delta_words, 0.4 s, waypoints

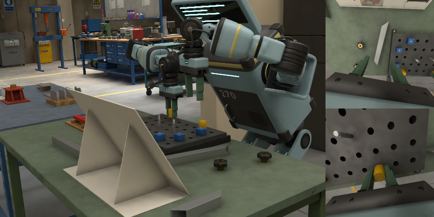R 21 394 1634, 0 100 0, -57 0 82, 29. L 91 244 1248, 0 100 0, -40 0 92, 60. Base. Camera 465, -1 22 98, 100 5 0

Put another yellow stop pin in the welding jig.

R left 1 down 13 near 1 tipaway 0 close 29 L tipaway 0
